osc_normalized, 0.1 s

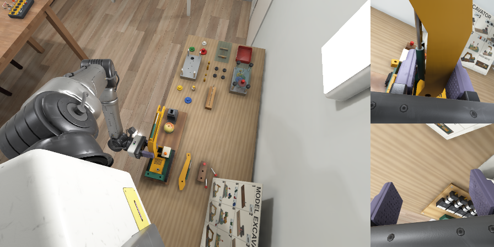R 60 -240 210, -2 -1 -100, 2 -100 1, 94. L 137 262 174, 72 -69 2, -67 -69 29, 39. Base. Head 61 69. Camera 187 49 937, 18 31 -93, 87 -49 0

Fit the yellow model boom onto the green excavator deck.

[0.000, 0.000, 0.000, 0.000, 0.000, 0.000, -1.00, 0.041, 0.029, -0.003, -0.037, -0.038, 0.006, 0.39, 0.000, 0.000, 0.000, 0.000, 0.000]
